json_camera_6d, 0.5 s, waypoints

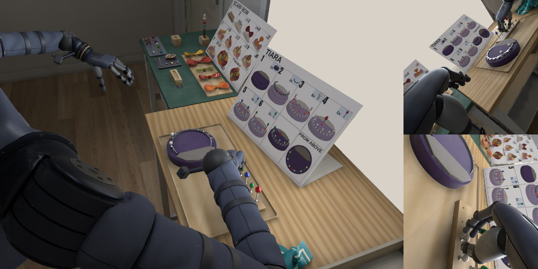R 93 132 907, 34 68 65, 2 -70 72, 13, tips 15 33 124, 24 61 125, 6 61 125, -10 41 63, -21 39 57. L -316 -181 1105, 33 76 56, -91 11 39, 96, tips 15 12 123, 21 -106 124, 4 -106 125, -13 -107 122, -28 -104 102. Base. Camera 738, 1 -75 -66
{"right": {"position": [0.093, 0.132, 0.907], "rotation": [-0.939, 0.231, 0.256, 0.025, -0.697, 0.717], "gripper": 0.013, "thumb": [0.015, 0.033, 0.124], "index": [0.024, 0.061, 0.125], "middle": [0.006, 0.061, 0.125], "ring": [-0.010, 0.041, 0.063], "little": [-0.021, 0.039, 0.057]}, "left": {"position": [-0.316, -0.181, 1.105], "rotation": [-0.231, 0.637, -0.735, -0.915, 0.114, 0.387], "gripper": 0.096, "thumb": [0.015, 0.012, 0.123], "index": [0.021, -0.106, 0.124], "middle": [0.004, -0.106, 0.125], "ring": [-0.013, -0.107, 0.122], "little": [-0.028, -0.104, 0.102]}, "base": [0.000, 0.000, 0.000]}

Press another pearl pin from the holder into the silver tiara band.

{"right": {"position": [0.093, 0.133, 0.908], "rotation": [-0.939, 0.231, 0.256, 0.024, -0.697, 0.717], "gripper": 0.009, "thumb": [0.015, 0.036, 0.124], "index": [0.024, 0.057, 0.125], "middle": [0.006, 0.058, 0.125], "ring": [-0.010, 0.041, 0.065], "little": [-0.021, 0.039, 0.058]}, "left": {"position": [-0.317, -0.181, 1.105], "rotation": [-0.222, 0.639, -0.736, -0.918, 0.117, 0.379], "gripper": 0.096, "thumb": [0.015, 0.012, 0.123], "index": [0.021, -0.106, 0.124], "middle": [0.004, -0.106, 0.125], "ring": [-0.013, -0.107, 0.122], "little": [-0.028, -0.104, 0.102]}, "base": [0.000, 0.000, 0.001]}
